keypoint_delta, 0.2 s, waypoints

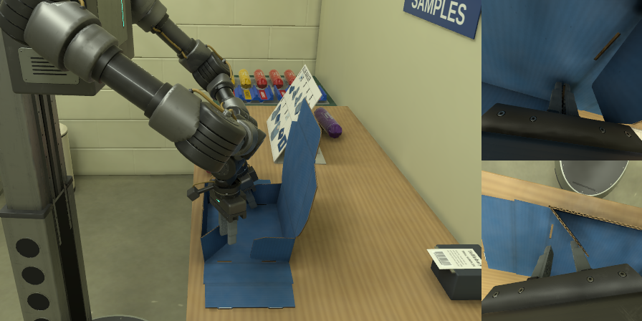R -15 692 1017, 3 100 0, -47 1 88, 35. L 54 740 1257, 37 92 12, -27 -2 96, 3. Base. Camera 757, 1 43 90, 100 -3 0

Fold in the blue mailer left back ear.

R508500460509499505514501497 L500510502502501502505500494 B500500500
